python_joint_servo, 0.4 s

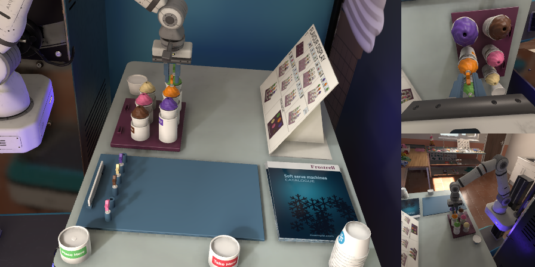R joints 8 22 103 12 56 -98, 570 -32 179, 2 18 -98, -99 13 0, 19. Torso joints 501. Camera 496 -1275 853, 11 81 -57, 99 -10 6
arm.servo_j([0.141, 0.383, 1.792, 0.218, 0.982, -1.703])
arm.gripper.move(0.019)
torso.move(0.501)

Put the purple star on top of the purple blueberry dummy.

arm.servo_j([0.172, 0.323, 1.766, 0.206, 1.071, -1.713])
